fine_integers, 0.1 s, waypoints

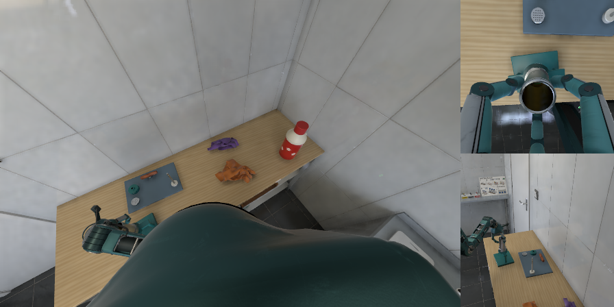R 332 393 196, 23 2 -97, -34 -94 -10, 47, tips 0 -32 152, 29 17 152, -26 15 152. Base. Camera 96 -22 923, 52 -18 -84, -32 -95 0
33212,39307,19582,-30096,5399,-3485,4709,0,-3205,15203,2882,1664,15243,-2617,1511,15199,0,0,0

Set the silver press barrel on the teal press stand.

33220,39223,19439,-30137,5255,-3499,4768,0,-3206,15149,2918,1727,15191,-2735,1593,15154,1,0,2
